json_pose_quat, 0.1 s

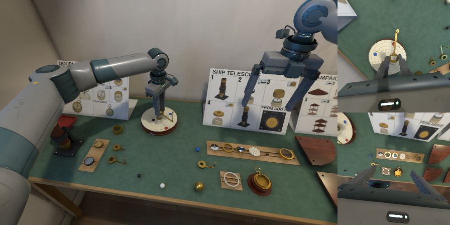R 590 -237 305, 0 0 -100, 0 -100 0, 128. L 694 155 125, -1 0 -100, -93 37 1, 32. Base. Head 10 42. Camera 139 14 633, 73 13 -67, 17 -99 0
{"right": {"position": [0.590, -0.237, 0.305], "rotation": [0.000, 1.000, 0.000, -0.001], "gripper": 0.128}, "left": {"position": [0.694, 0.155, 0.125], "rotation": [0.004, 0.562, -0.827, -0.002], "gripper": 0.032}, "base": [0.000, 0.000, 0.000], "head": [0.173, 0.733]}

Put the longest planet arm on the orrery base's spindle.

{"left": {"position": [0.737, 0.172, 0.134], "rotation": [0.001, 0.452, -0.892, -0.002], "gripper": 0.000}, "head": [0.171, 0.733]}
